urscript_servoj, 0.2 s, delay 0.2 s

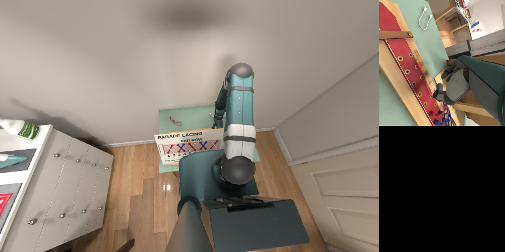R joints 12 67 100 53 146, 377 -61 71, -5 35 -93, -97 -25 -4, 9, tips 18 30 106, 18 64 108, 6 43 74. Torso joints 833. Base. Head -6 63. Camera 3 167 965, 45 -4 -89, -10 -100 0
servoj([0.2113, 1.1781, 1.7377, 0.9198, 2.5501])
rq_move(232)
set_thumb([0.018, 0.030, 0.106])
set_index([0.018, 0.064, 0.108])
set_middle([0.006, 0.043, 0.074])
set_torso([0.833])
set_base([0.000, 0.000, 0.0000])
set_head([-0.0984, 1.1007])

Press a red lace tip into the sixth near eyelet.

servoj([0.2778, 1.1236, 1.9278, 0.5560, 2.8761])
set_middle([0.006, 0.043, 0.075])
set_base([0.000, 0.000, -0.0002])
